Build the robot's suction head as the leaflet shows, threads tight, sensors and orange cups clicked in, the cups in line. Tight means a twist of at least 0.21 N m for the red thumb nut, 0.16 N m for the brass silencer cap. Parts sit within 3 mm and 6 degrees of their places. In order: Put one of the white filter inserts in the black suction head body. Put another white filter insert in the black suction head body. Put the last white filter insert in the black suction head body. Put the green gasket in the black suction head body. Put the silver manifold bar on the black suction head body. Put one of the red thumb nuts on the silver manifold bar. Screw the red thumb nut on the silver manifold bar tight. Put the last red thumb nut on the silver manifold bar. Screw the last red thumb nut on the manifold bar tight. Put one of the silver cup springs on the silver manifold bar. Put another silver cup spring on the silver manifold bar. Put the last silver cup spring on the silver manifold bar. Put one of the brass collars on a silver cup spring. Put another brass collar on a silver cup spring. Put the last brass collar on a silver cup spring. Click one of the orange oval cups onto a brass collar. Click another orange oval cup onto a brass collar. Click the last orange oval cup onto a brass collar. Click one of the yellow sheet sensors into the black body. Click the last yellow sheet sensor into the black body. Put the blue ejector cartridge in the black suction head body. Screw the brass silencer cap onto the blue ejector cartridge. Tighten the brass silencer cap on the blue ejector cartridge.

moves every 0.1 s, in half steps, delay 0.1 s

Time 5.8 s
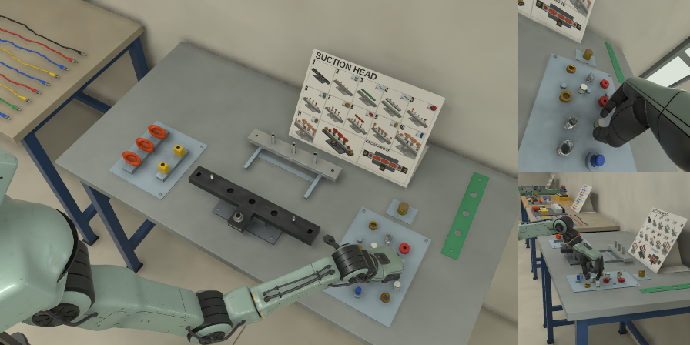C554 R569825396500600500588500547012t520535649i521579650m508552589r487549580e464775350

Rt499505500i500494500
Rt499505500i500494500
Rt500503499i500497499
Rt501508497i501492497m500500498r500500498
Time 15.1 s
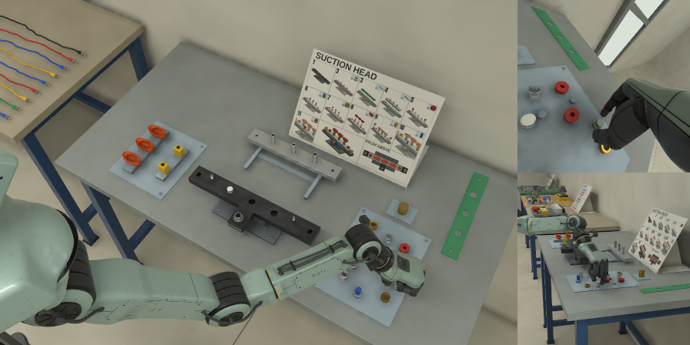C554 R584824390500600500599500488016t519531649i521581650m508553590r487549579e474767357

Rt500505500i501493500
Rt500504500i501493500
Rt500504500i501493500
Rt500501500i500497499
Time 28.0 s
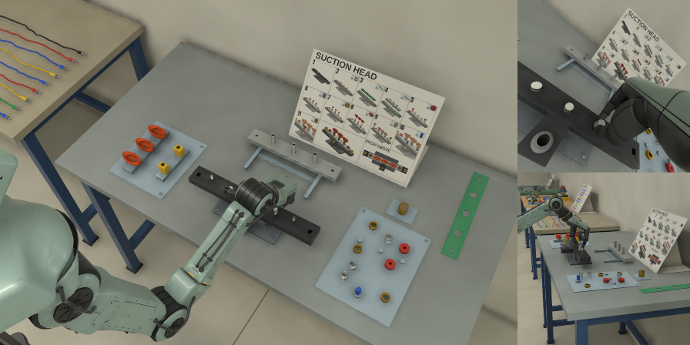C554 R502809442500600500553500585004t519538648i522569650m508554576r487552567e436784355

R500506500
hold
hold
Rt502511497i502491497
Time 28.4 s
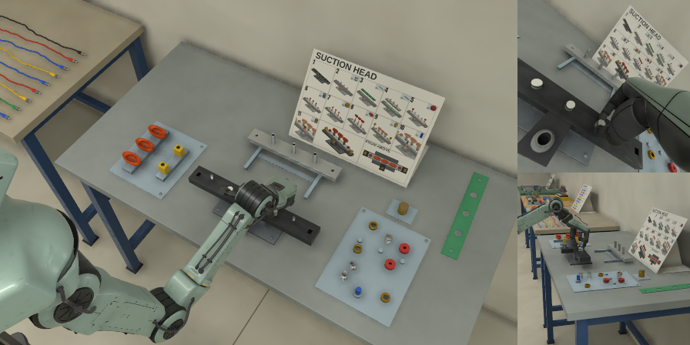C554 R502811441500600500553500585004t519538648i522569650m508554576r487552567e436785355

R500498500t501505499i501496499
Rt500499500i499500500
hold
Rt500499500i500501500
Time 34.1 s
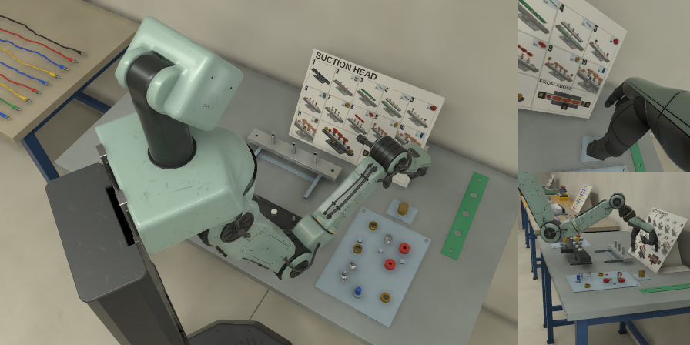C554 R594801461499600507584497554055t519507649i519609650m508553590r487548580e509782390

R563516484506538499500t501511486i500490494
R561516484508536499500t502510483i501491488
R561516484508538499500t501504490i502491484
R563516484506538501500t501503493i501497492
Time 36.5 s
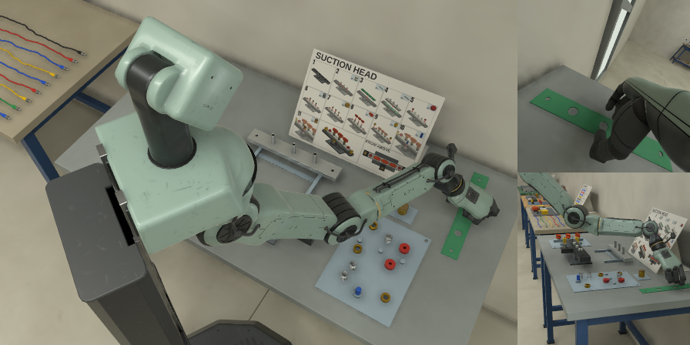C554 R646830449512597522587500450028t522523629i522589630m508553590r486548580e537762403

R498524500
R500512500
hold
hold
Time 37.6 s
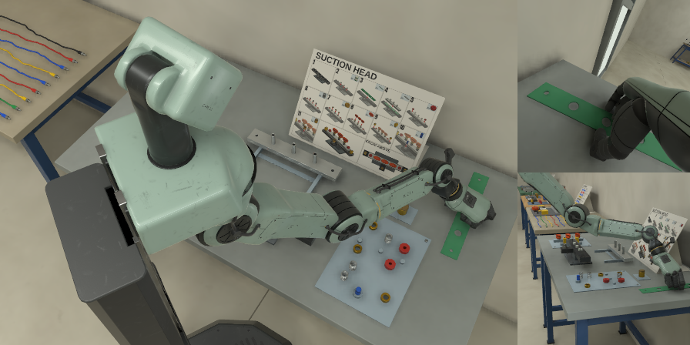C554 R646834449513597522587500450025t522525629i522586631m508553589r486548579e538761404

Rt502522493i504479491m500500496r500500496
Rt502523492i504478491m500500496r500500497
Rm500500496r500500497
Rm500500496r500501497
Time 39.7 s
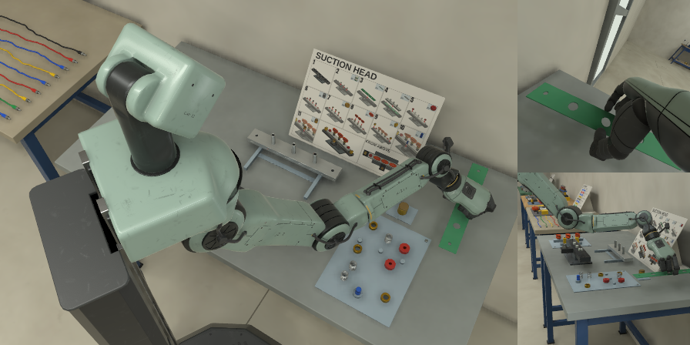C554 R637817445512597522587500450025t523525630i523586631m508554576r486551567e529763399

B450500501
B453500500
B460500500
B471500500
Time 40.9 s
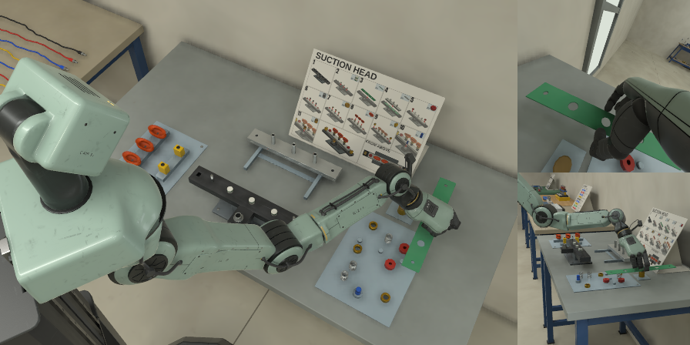C554 R612816432513597523587500450025t523525630i523586631m508554576r486551567e503763386

hold
R477498503500492500500
R451494506500484500500
R428494511500476500500
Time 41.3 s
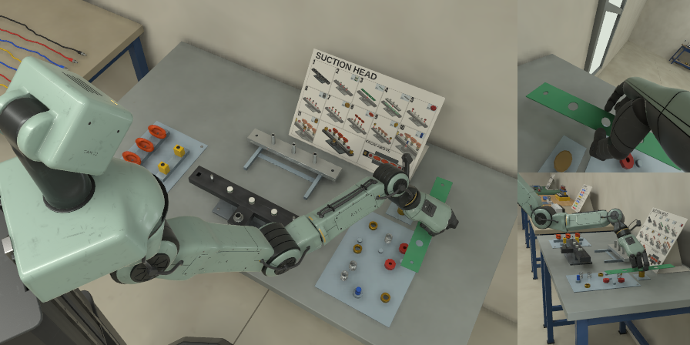C554 R609817433512597523589500454025t523525630i523586631m508554576r486551567e501765385

R413490515500470500500
R405488516500466500500
R401482517500464502500
R397478516500462502500
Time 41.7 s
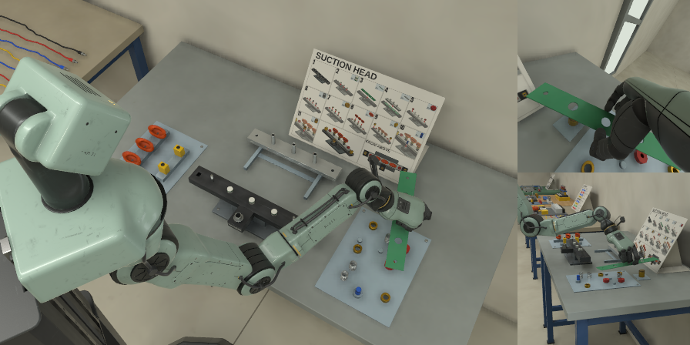C554 R589814435507597525597499475025t523525630i523586631m508554576r486551567e487776378

R397478516502462502500
R397478516502464502500
R399476519500464502500
R399476519500462502500
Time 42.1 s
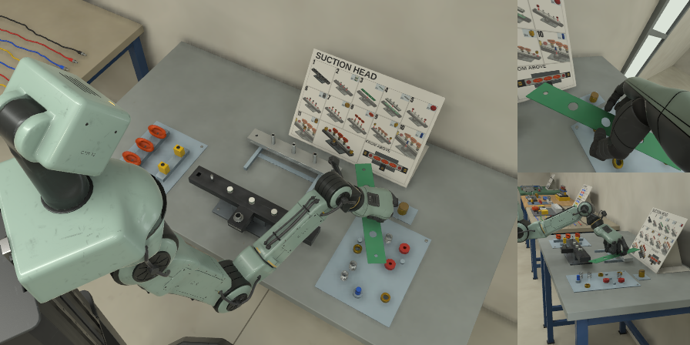C554 R566809439500597526600499503025t523525630i523586631m508554576r486551567e473783371

R399474519502462502500
R397474518502462502500
R397476518499462504500
R399476519499462504500
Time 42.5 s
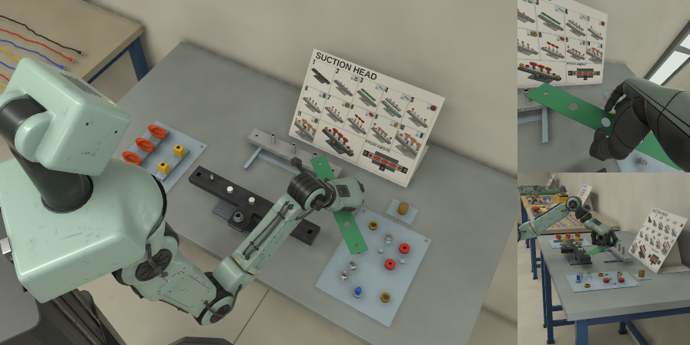C554 R543803443493597525595499531025t523525630i523586631m508554576r486551567e462787365

R399478519500462502500
R397480518500462502500
R397482518500462502500
R395488518500462502500
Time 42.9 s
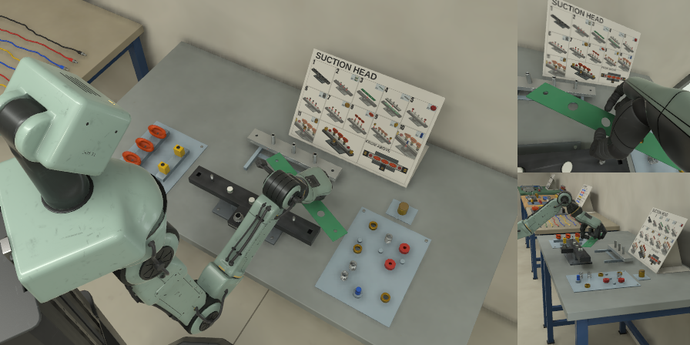C554 R517798447486597520581499559025t523525630i523586631m508554576r486551567e453788360

R397494518501464504500
R403500519501466504500
R411508516500468502500
R427516515500472502500
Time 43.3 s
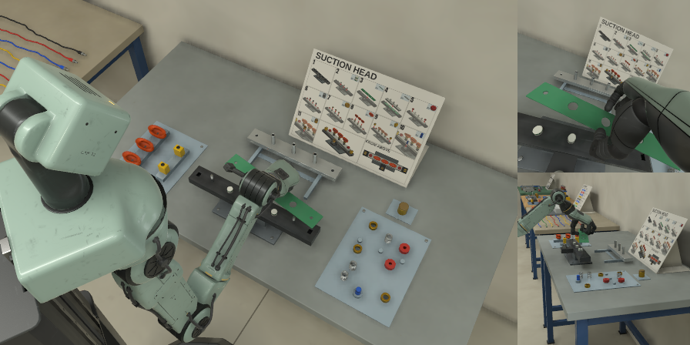C554 R498798450481597517565500576025t523525630i523586631m508554576r486551567e449789356

R442520512499478504500
R461520507500486502500
R475518505502490502500
R488510502
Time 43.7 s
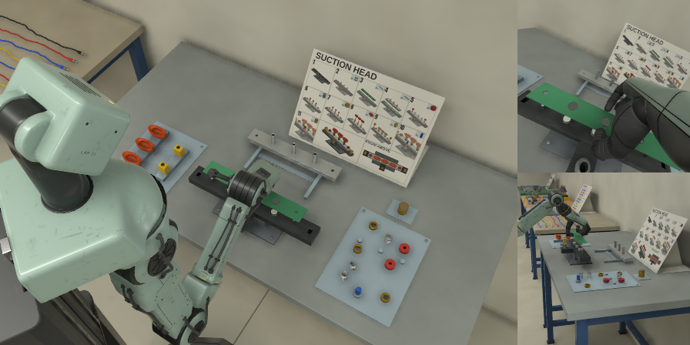C554 R486802451479597513554500584025t523525630i523586631m508554576r486551567e446789353

hold
hold
R500500500
hold
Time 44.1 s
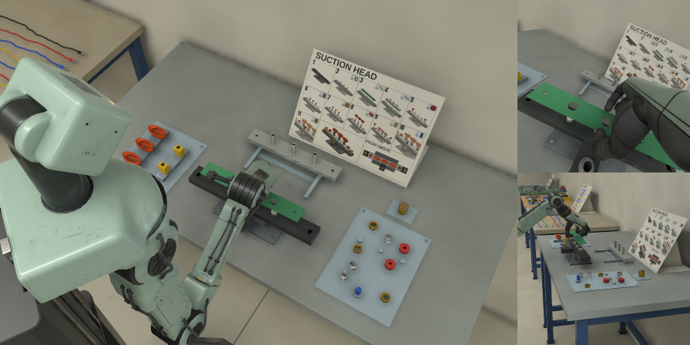C554 R485803452478597513553500585025t523525630i523586631m508554576r486551567e446789352

R498508500
R498516500500502500500
R500520500
R500522500
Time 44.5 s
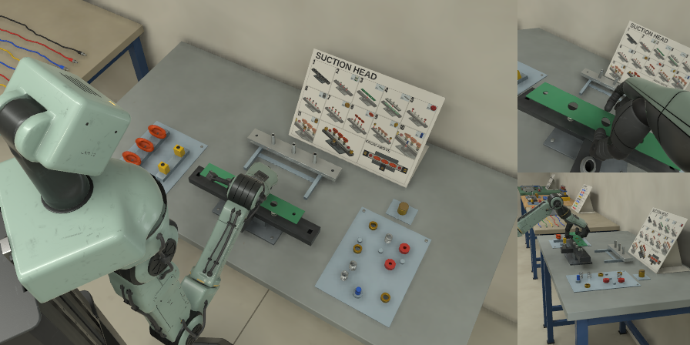C554 R485805452478597514553501585025t523525630i523586631m508554576r486551567e445789351

R500522500498500500500
R500522500496500501500
R502520500489500507500
R502516502485500510500
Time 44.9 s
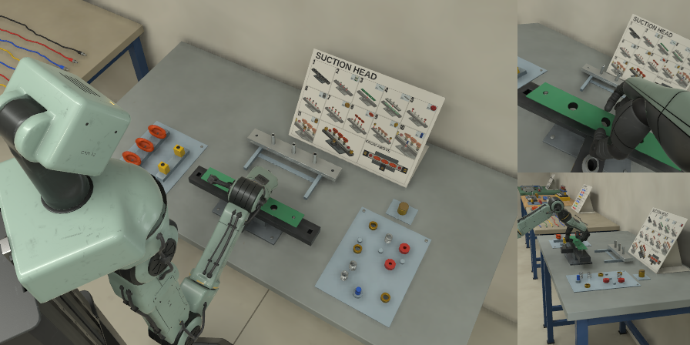C554 R485810451476597511553504585025t523525630i523586631m508554576r486551567e444789350

R503516504485500510500
R502516502485500510500
R502512500489500507500
R500508500
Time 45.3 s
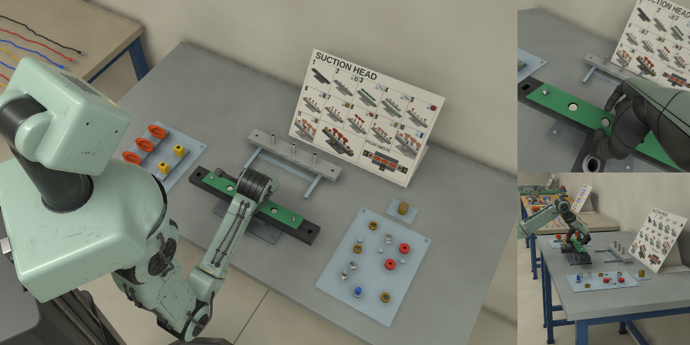C554 R485814452469595500552518583025t523525630i523586631m508554576r486551567e448789356

R500506500498500500500
R500504500
hold
R500500500
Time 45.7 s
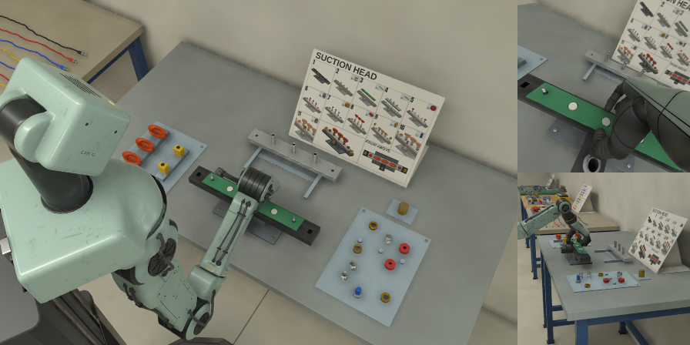C554 R485815451469595498552519583025t523525630i523586631m508554576r486551567e449789357

hold
hold
Rt502518494i502484493
R500498500t501506498i501494498
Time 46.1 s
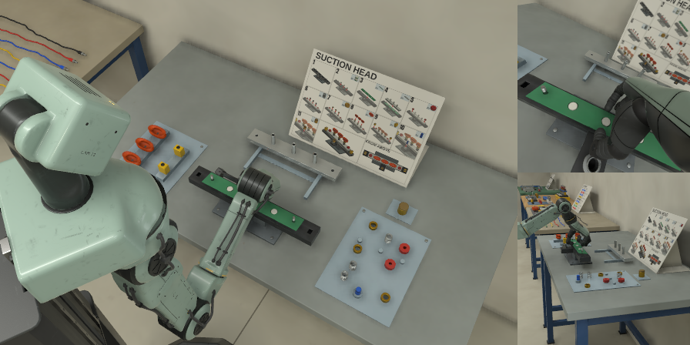C554 R485815451469595498552519583025t523525630i523586631m508554576r486551567e449789357

Rt500499500i500501500
hold
Rt500498500
Rt499497500i499503500m500499503r500499503
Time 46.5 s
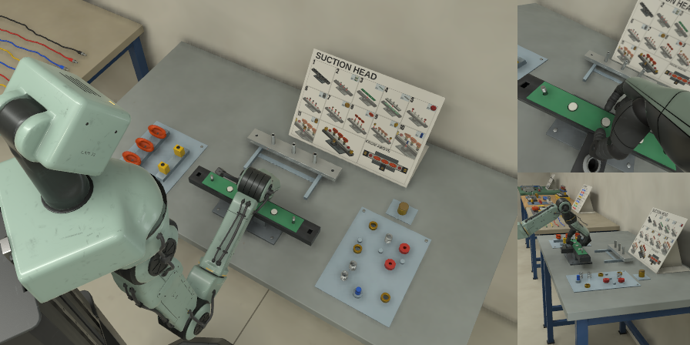C554 R485815451469595498552519583026t523525630i523586631m508554576r486551567e449789357

Ri499504500m500499508r500499506
R500496500m500498509r500499506
R500478500t500500499m500500507r500499507
R500460500m500500505r500499506
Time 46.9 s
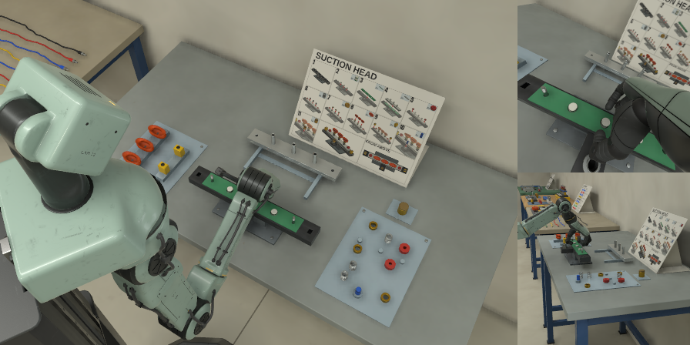C554 R485814451469595498552519583030t522522630i522590631m508552585r486550574e449789357

R500456500m500501504r500499504
R500462500r500499502
R500476500
hold
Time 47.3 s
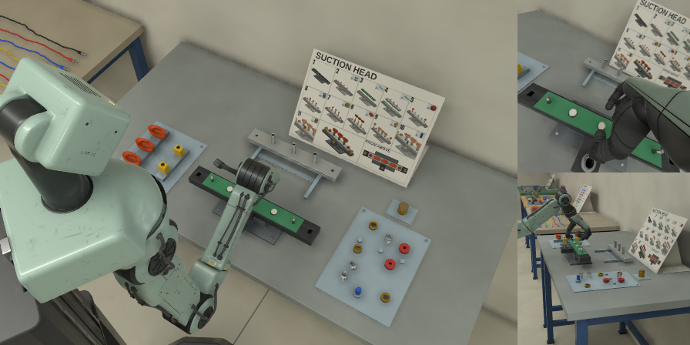C554 R485805452469595498553519583030t522522629i522590631m508553589r487548579e451788361

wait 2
Rt500500501i499501502m500500501
Rt500495510i500508511m499501514
Rt500483518i502521518m498512538
Rt501471517i507528514m499546554
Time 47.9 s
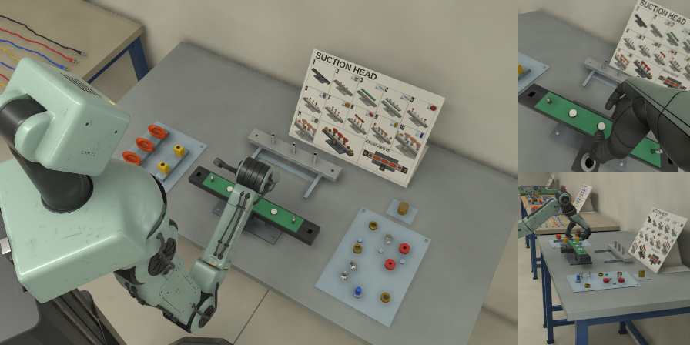C554 R485805451469595498552519583037t522519636i522597640m507553600r487548579e452788361

Rt499472507i506522505m501562542
Rt497484500i506510500m502550517
Rt497493498i503503499m502528501
Rm501514500
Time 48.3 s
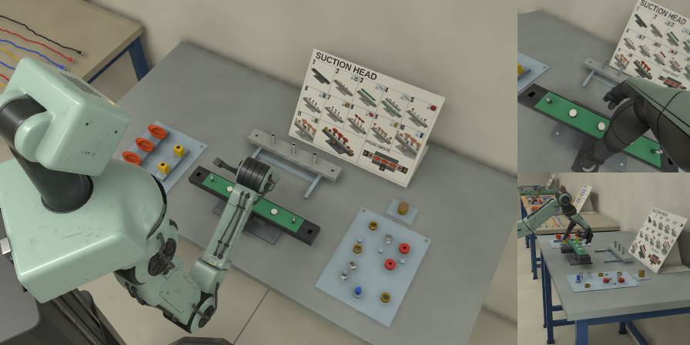C554 R485805451469595498552519583113t520488648i530625649m508615650r487548579e452788361

hold
Rm500503500
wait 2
R510488513500500498500t500508501i501501499m500497500
R520478531501500494500t500512501i501497499m500493500
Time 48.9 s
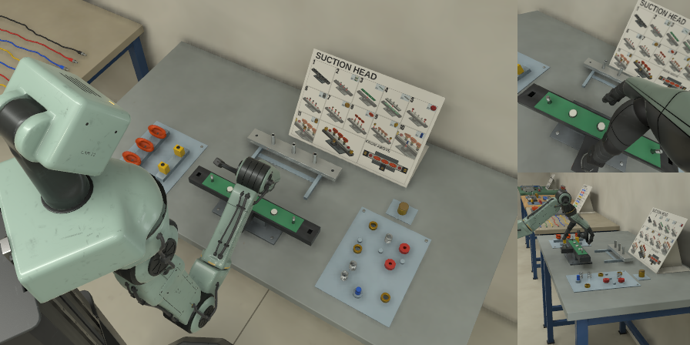C554 R485805451469595498552519583115t519487647i530620651m508626650r487548579e452788361

R532480551501498492500t500513501i501495499m500491500
R542486566499498490500t500511500i500493498m500490500
R548488577500500486500t500510500i500493499m500490500
R551492584502500484500t500511500i500492500m500489500
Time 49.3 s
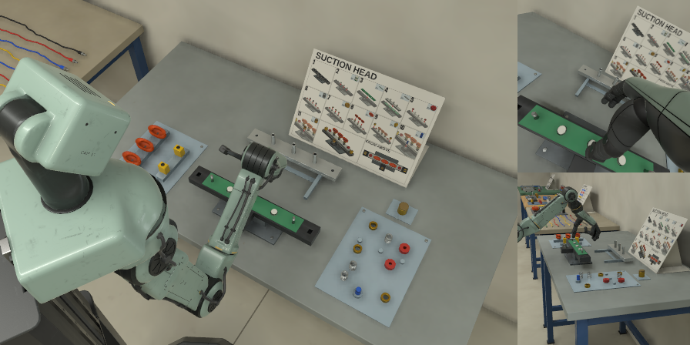C554 R492801462474597498553516584093t520502649i531613650m508616650r487548579e457786372

R553498584502498484500t500507500i500491500m500489500
R554504582502498484500t500505500i500495500m500490500
R552512582504500484500t500503500i500495500m500495500
R550518581504500484500i500498500m500499500
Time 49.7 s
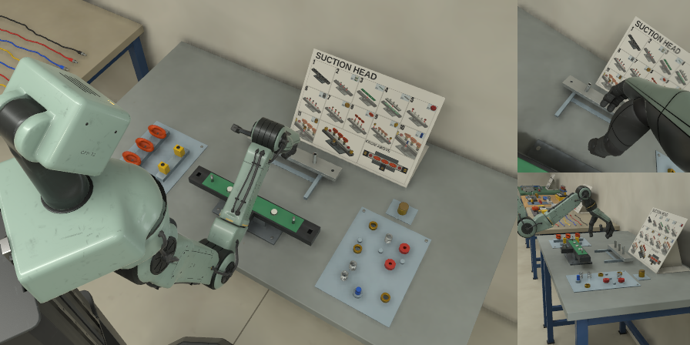C554 R504801480485599498553510584071t520512649i531603650m508602650r487548579e464780386

R547526573504500486500t500512499i500493500m500495499r500500498
R540530562504500486500t500501500i500498500m500498500r500500501
R530534546504498488500i500499500r500500501
R522534535503498490500
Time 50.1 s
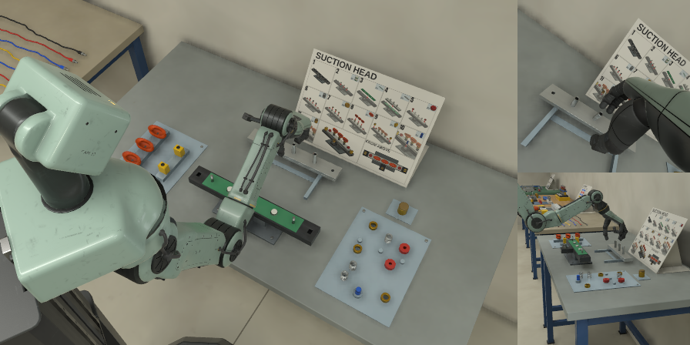C554 R515806497494600499553504585058t520520648i531597650m508597649r487548578e468775397

R513530524503500492500t500497500
R508524513
R503514504t500499500
hold
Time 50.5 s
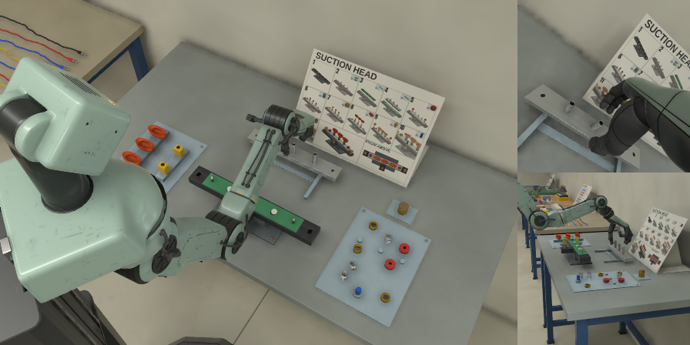C554 R518812503499600499553501585064t519514648i531598650m508598650r487548580e469773400

hold
R500520498
R500538498
R500544498
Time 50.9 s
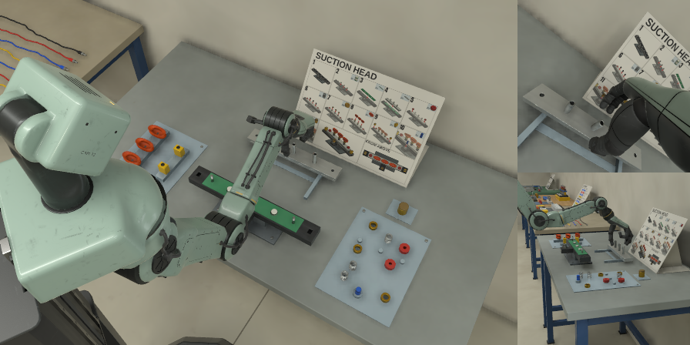C554 R518814503499600500553500585065t519514648i531598650m508598650r487548580e469773399

R500538500
R500532500
R500522500t500502500i500498500m500498500
R500512500t500505500i500495500m500495500
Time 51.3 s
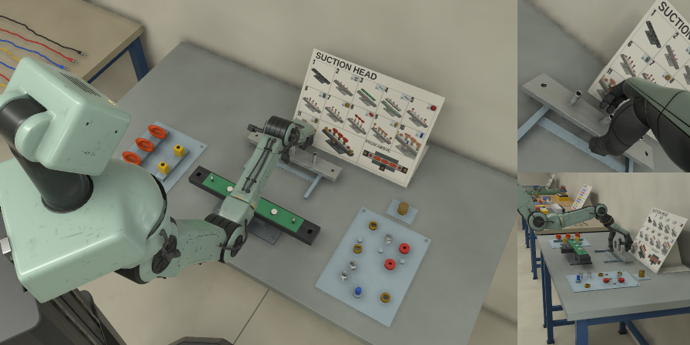C554 R518823503499600500553500585065t519514648i531598650m508598650r487548580e469774398

R500506500t500505500i500495500
Rt500505500i500495500m500495500
Rt500504500i500495500m500495500
Rt500504500i500495500m500495500
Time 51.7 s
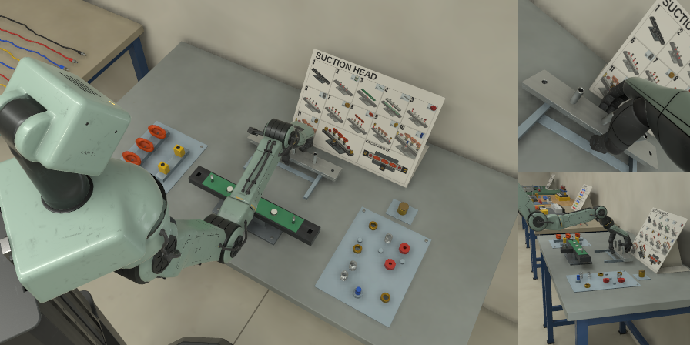C554 R518825503499600500553500585054t519519648i531593650m508592650r487548580e468774398

Rt500503500i500495500m500495500
Rt500504500i500499500m500500501
Rt500504500i500501500m500501500
Rt500504500i500497500m500496499
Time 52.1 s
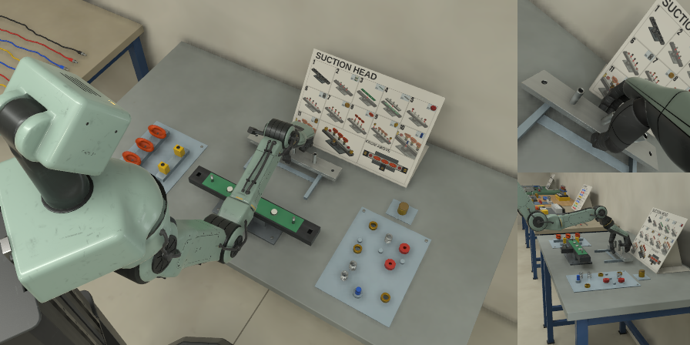C554 R519825503499600500553500585046t520523649i531588650m508588650r487548580e468774398

Rt501517497i499489498m500489497r500500497
Rt502529492i498482496m499483494r500500496
Rt503533490i498481495m499482494
Rt503534490i498481496m499481494r500500497
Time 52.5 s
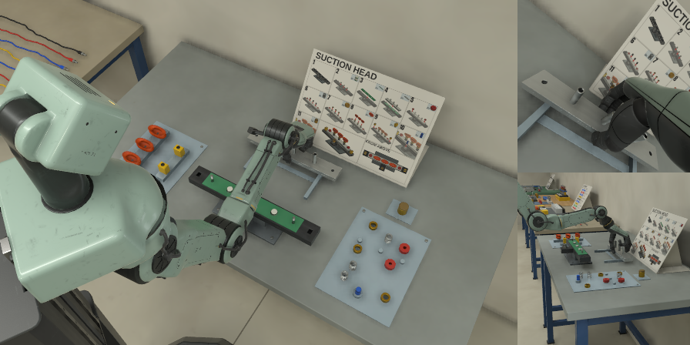C554 R519825503499600500553500585042t520526649i531587650m508587650r487548577e468774398

Rr500500497
R500494498r500500497
R500476498i498481495r500501497
R499450496
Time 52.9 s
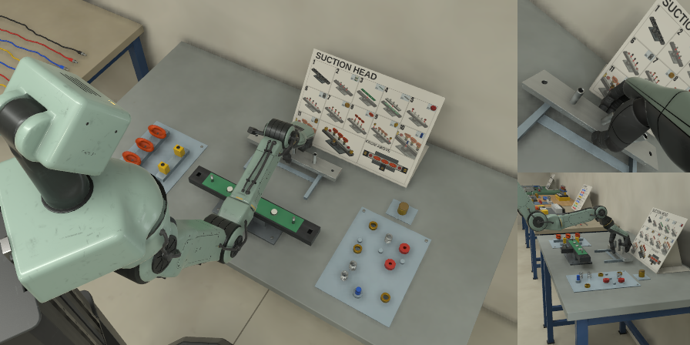C554 R518825503499600500553500585042t519526649i530586650m508586650r487548573e468774398

R488424482t503535489r500501497
R475412462
R460420438r500501497
R452434423
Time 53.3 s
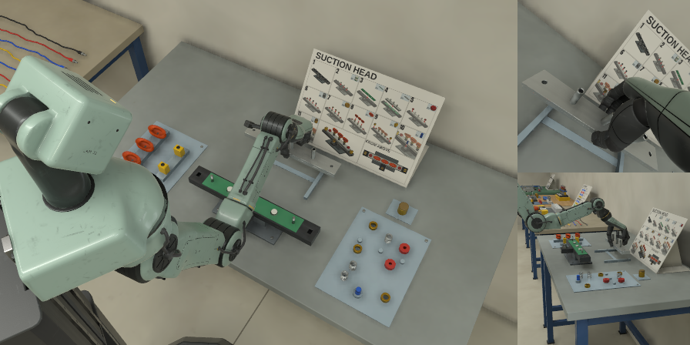C554 R516812498500600501553500585042t519525649i530586650m508586650r486550570e467776395

R445452414
R443460412r500501499
R442470407
R442476407
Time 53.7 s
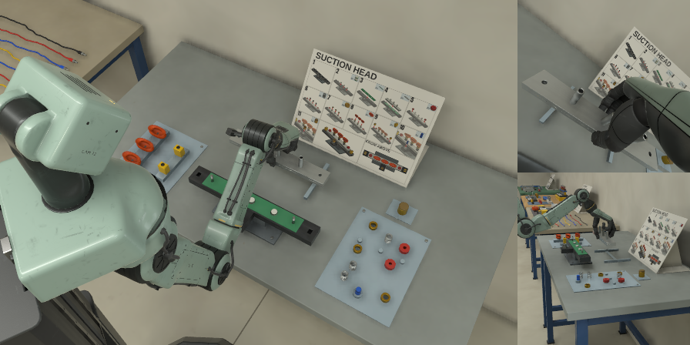C554 R505801480500600501553499585042t519525649i530586650m508586650r486551568e460783382

R443482412
R448486420
R457492432
R465496445
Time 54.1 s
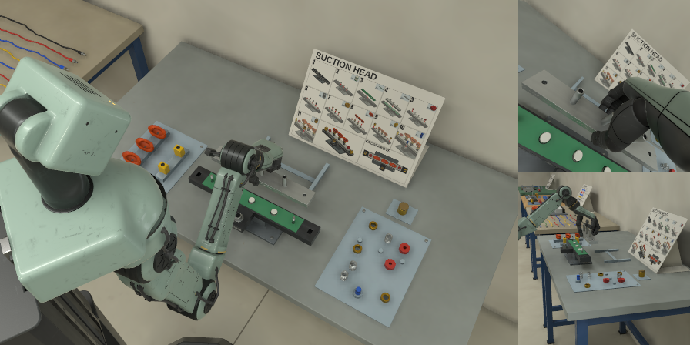C554 R493797461500600501553499585042t519525649i530586650m508586650r486551567e452788366

R473500458
R482500471
R490498485
hold
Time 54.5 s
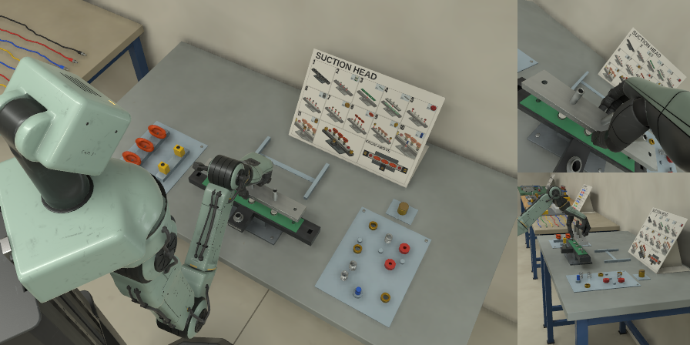C554 R487798451500600501553500585042t519525649i530586650m508586650r486551567e447789357

hold
hold
R500508502
R500520502
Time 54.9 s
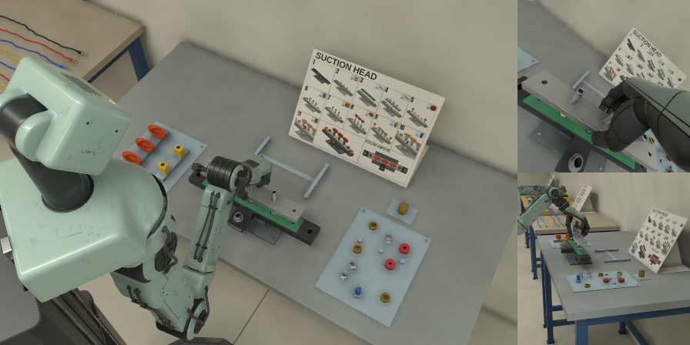C554 R486798451499600500553500585042t519525649i530586650m508586650r486551567e447789357

R500524500
R498524500
R498522500
R500520498
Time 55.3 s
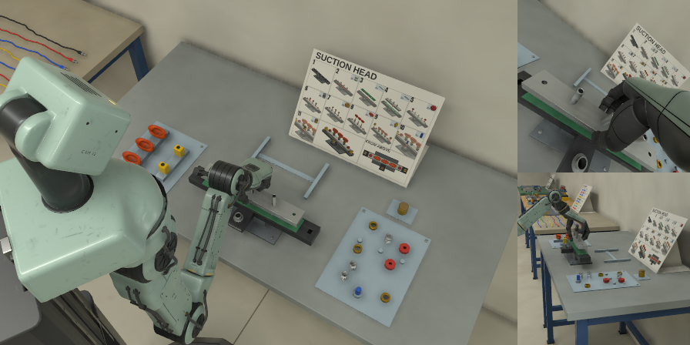C554 R486804451499600500553501585042t519525649i530586650m508586650r486551567e446789354

R500520498
R500516500
R500510500
R498506500
